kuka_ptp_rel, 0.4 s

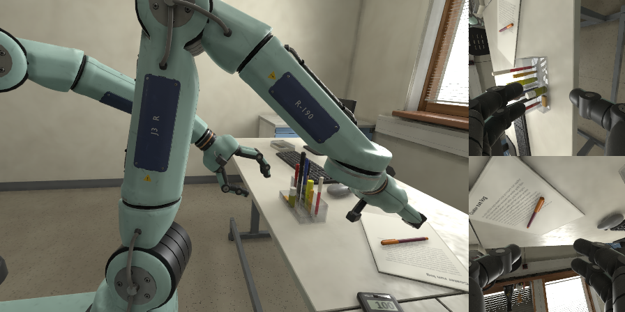R joints 107 -18 7 130 -74 -39 -1, 138 -767 145, 40 -72 -57, 92 35 20, 72, tips 0 -48 176, 15 46 178, -15 47 178. L joints -72 48 -14 87 41 33 -73, 335 -477 137, 1 -74 -67, -1 67 -74, 63, tips 0 43 177, 15 -42 178, -15 -42 178. Torso joints 255. Camera -314 -298 426, 94 -17 -30, -17 -98 3

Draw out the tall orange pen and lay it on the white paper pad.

R: PTP_REL {A1 -0.03, A2 -0.53, A3 -0.35, A4 -0.10, A5 -1.06, A6 -0.27, A7 1.23}
R: GRIP(72.3)
L: GRIP(63.6)
